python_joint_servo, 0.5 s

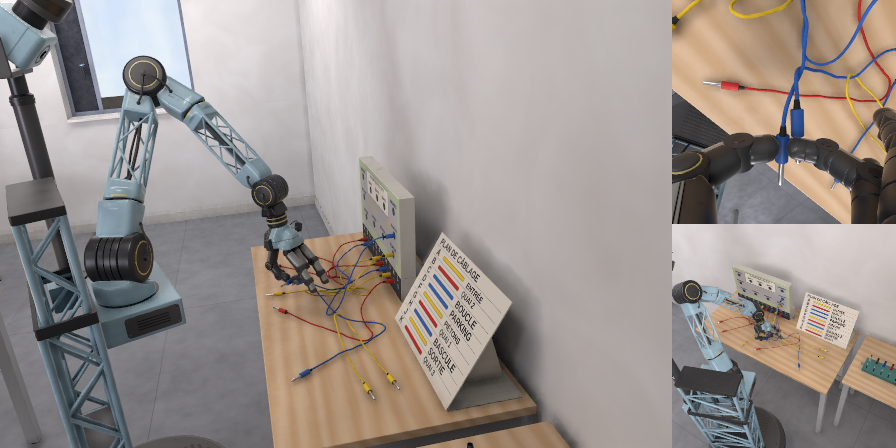R joints -54 32 -74 136 44 36 10, 497 -107 145, 6 -14 -99, 44 -88 15, 6, tips 0 -17 158, 30 98 175, 0 13 160, -30 98 175. Torso joints 471. Base. Camera -82 -1439 888, 45 81 -37, 86 -51 -7
arm.servo_j([-0.934, 0.559, -1.293, 2.381, 0.767, 0.623, 0.180])
arm.gripper.move(0.006)
arm.move_thumb(0.000, -0.017, 0.158)
arm.move_index(0.030, 0.098, 0.175)
arm.move_middle(0.000, 0.013, 0.160)
arm.move_ring(-0.030, 0.098, 0.175)
torso.move(0.471)
base.move(0.000, 0.000, 0.000)

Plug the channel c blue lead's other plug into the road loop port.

arm.servo_j([-1.168, 0.380, -1.433, 2.269, 0.423, 0.749, -0.083])
arm.gripper.move(0.000)
arm.move_thumb(0.000, -0.003, 0.149)
arm.move_index(0.030, 0.095, 0.176)
arm.move_middle(0.000, -0.008, 0.147)
arm.move_ring(-0.030, 0.095, 0.176)
